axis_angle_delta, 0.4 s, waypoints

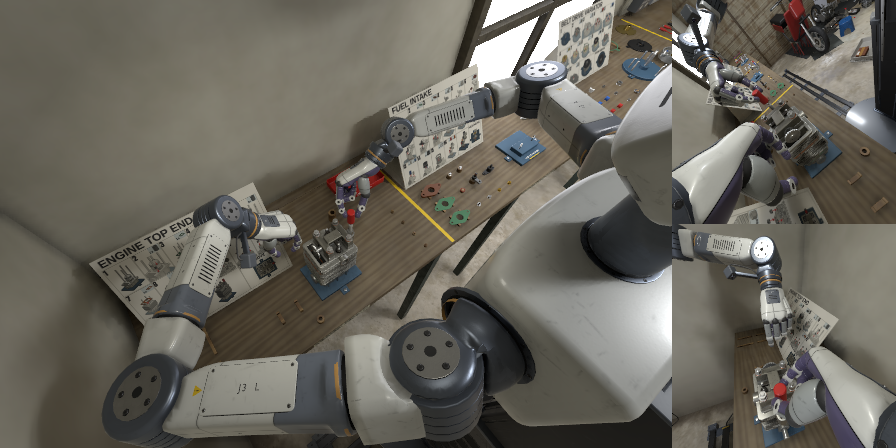R 452 43 267, -50 36 -79, 58 81 1, 7, tips 15 31 124, 15 62 125, 7 44 64, -10 42 58, -21 41 53. L 478 225 229, 0 0 -100, 13 99 0, 13, tips 16 -26 124, 21 -67 126, 6 -43 74, -9 -40 66, -22 -40 60. Base. Camera 88 344 950, 44 -31 -84, -58 -82 0

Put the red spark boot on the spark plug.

right position: -0.3 0.0 -0.8; rotation: 0.20 -0.98 0.00 1.0; gripper: 0.0; thumb: 0.1 0.7 -0.2; index: 0.1 -0.7 -0.2; middle: 0.0 0.0 0.0; ring: 0.0 -0.1 0.1; little: 0.0 0.0 0.0
left position: 0.0 0.0 0.0; gripper: 1.3; thumb: 0.0 0.1 0.0; index: 0.0 0.1 -0.1; middle: 0.0 0.0 0.0; ring: 0.0 0.0 0.0; little: 0.0 0.0 0.0
base: 0.0 0.0 0.0
